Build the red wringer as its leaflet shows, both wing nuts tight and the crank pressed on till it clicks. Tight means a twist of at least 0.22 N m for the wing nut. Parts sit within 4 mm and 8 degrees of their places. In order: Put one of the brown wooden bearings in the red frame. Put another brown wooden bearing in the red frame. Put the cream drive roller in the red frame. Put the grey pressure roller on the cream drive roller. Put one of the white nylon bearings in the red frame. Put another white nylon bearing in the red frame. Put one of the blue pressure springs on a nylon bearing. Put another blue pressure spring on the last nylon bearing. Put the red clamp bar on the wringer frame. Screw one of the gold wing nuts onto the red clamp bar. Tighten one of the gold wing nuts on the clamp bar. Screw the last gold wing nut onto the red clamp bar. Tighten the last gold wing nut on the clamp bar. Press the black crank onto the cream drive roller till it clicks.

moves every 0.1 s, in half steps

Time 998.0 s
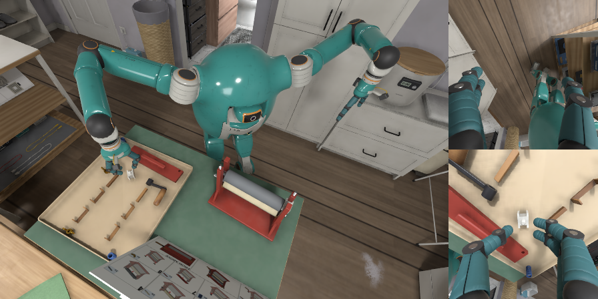C554 R415678352500600500407500462033t500474645i512525646m488524646e391607422 L637650416500600500425500434126t500575645i512426647m488426647e644605489

R500504500
R500508500
R502510501e498506499
R502512501
R500512500
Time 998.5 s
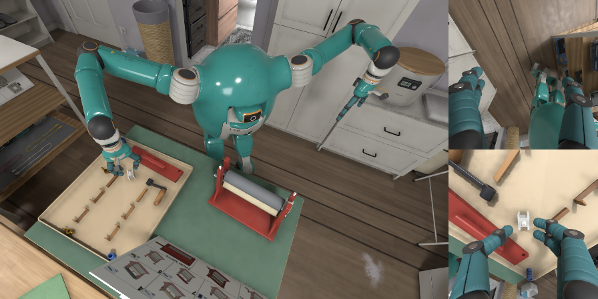C554 R415680352500600500407500462033t500474645i512525646m488524646e390607421 L637650416500600500425500434126t500575645i512426647m488426647e644605489

R498512499
R500510500
R500510500
R499512502
R499512502
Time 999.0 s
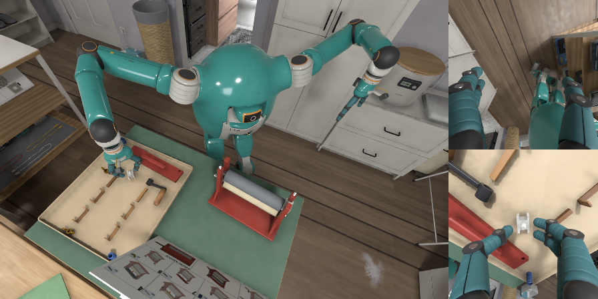C554 R415683353500600500407500462033t500474645i512525646m488524646e390607421 L637650416500600500425500434126t500575645i512426647m488426647e644605489

R502510501
R500510500
R500512500
R500512500
R501512498
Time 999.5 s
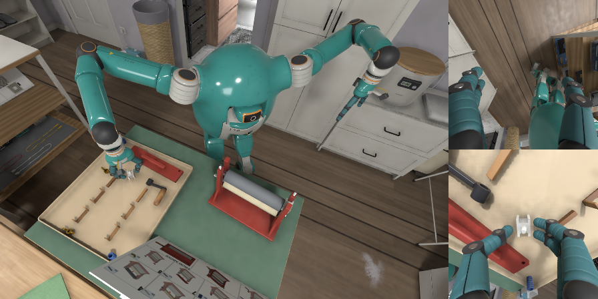C554 R415686353500600500407500462033t500474645i512525646m488524646e390607420 L637650416500600500425500434126t500575645i512426647m488426647e644605489

R500510500
R500508500
hold
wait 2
Rt500509500i500491500m500491500
Rt500502500i500499500m500499500
